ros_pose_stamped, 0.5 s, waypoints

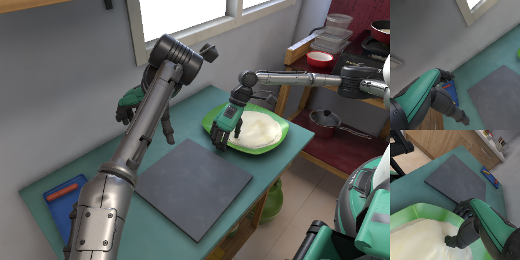R 488 -141 22, 0 -10 -99, 0 99 -10, 60, tips 15 9 124, 21 85 126, 4 83 126, -13 83 121, -28 85 109. L 508 158 258, 0 0 -100, -100 0 0, 96, tips 15 12 123, 21 -106 124, 4 -106 125, -13 -107 122, -28 -104 102. Base. Camera 150 411 611, 51 -57 -65, -74 -67 0
right_pose: {position: {x: 0.4879, y: -0.1406, z: 0.0215}, orientation: {x: -0.002, y: -0.999, z: 0.052, w: 0.002}}
right_gripper: {position: 0.0601}
right_thumb: {thumb_x: 0.0148, thumb_y: 0.0085, thumb_z: 0.1242}
right_index: {index_x: 0.0208, index_y: 0.0847, index_z: 0.1255}
right_middle: {middle_x: 0.0042, middle_y: 0.0826, middle_z: 0.1256}
right_ring: {ring_x: -0.0126, ring_y: 0.0830, ring_z: 0.1214}
right_little: {little_x: -0.0277, little_y: 0.0846, little_z: 0.1090}
left_pose: {position: {x: 0.5084, y: 0.1580, z: 0.2578}, orientation: {x: 0.707, y: -0.707, z: 0.000, w: 0.000}}
left_gripper: {position: 0.0960}
left_thumb: {thumb_x: 0.0151, thumb_y: 0.0120, thumb_z: 0.1231}
left_index: {index_x: 0.0211, index_y: -0.1057, index_z: 0.1242}
left_middle: {middle_x: 0.0040, middle_y: -0.1062, middle_z: 0.1253}
left_ring: {ring_x: -0.0125, ring_y: -0.1069, ring_z: 0.1215}
left_little: {little_x: -0.0281, little_y: -0.1044, little_z: 0.1022}
base: {forward: 0.0000, left: 0.0000, turn_left: 0.000}

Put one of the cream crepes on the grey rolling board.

right_pose: {position: {x: 0.4883, y: -0.1360, z: 0.0221}, orientation: {x: -0.002, y: -0.997, z: 0.072, w: 0.002}}
right_gripper: {position: 0.0411}
right_thumb: {thumb_x: 0.0153, thumb_y: 0.0196, thumb_z: 0.1237}
right_index: {index_x: 0.0208, index_y: 0.0780, index_z: 0.1251}
right_middle: {middle_x: 0.0042, middle_y: 0.0775, middle_z: 0.1251}
right_ring: {ring_x: -0.0126, ring_y: 0.0760, ring_z: 0.1214}
right_little: {little_x: -0.0277, little_y: 0.0776, little_z: 0.1090}
base: {forward: 0.0001, left: 0.0000, turn_left: 0.000}
